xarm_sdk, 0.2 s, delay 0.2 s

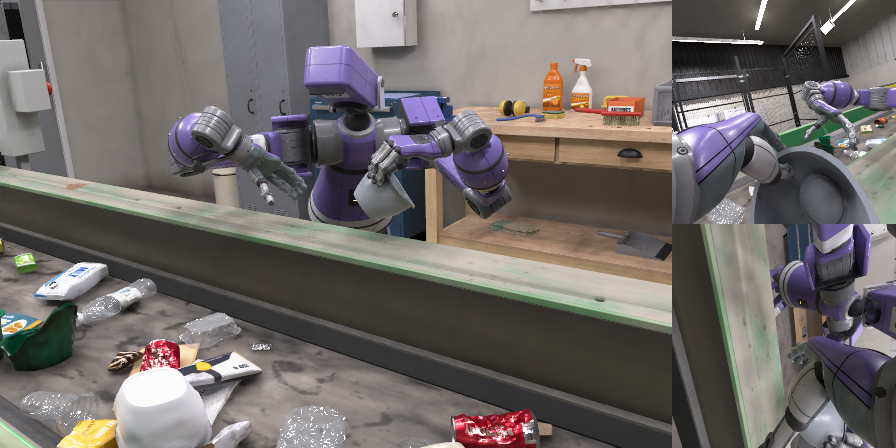R 497 -220 302, 37 55 -75, -90 40 -15, 96, tips 15 -23 117, 21 116 118, 4 117 119, -13 117 115. L 554 -23 349, -15 -65 -75, -42 73 -55, 1, tips 16 -40 124, 21 -57 125, 3 -54 125, -12 -51 121. Camera 1839 -234 644, -95 9 -29, 11 99 -6
right.set_servo_cartesian([496.7, -220.3, 302.3, -168.3, 40.4, -106.4])
right.set_gripper_position(850)
right.move_thumb(15.4, -23.3, 117.3)
right.move_index(21.1, 116.4, 117.9)
right.move_middle(3.8, 116.8, 119.5)
right.move_ring(-12.8, 117.3, 115.4)
left.set_servo_cartesian([553.7, -22.8, 348.9, -143.7, -22.2, -165.7])
left.set_gripper_position(9)
left.move_thumb(15.7, -39.5, 124.4)
left.move_index(20.6, -57.1, 125.2)
left.move_middle(3.4, -54.0, 125.2)
left.move_ring(-12.3, -50.6, 121.0)

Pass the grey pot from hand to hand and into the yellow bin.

right.set_servo_cartesian([477.5, -308.2, 262.1, -180.6, 33.6, -128.8])
right.set_gripper_position(849)
right.move_thumb(15.4, -17.5, 120.2)
right.move_index(21.1, 107.6, 123.2)
right.move_middle(3.8, 108.2, 124.8)
right.move_ring(-12.2, 108.5, 120.8)
left.set_servo_cartesian([519.2, 70.8, 314.4, -150.9, -11.0, -162.4])
left.set_gripper_position(3)
left.move_thumb(16.9, -54.1, 118.7)
left.move_index(20.2, -48.8, 122.3)
left.move_middle(3.9, -49.7, 123.3)
left.move_ring(-12.2, -50.0, 120.7)
